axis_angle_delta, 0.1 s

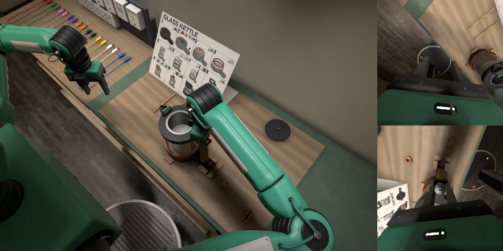R 499 -121 216, 0 0 -100, -95 -31 0, 27. L 386 271 272, 0 -1 -100, 59 -81 1, 59. Base. Camera 217 -350 916, 35 37 -86, 65 -75 -6

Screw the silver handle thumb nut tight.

right position: 0.0 0.0 0.0; rotation: 0.01 0.00 -1.00 19.3; gripper: 2.3
left position: 0.0 0.0 0.0
base: 0.0 0.0 0.0
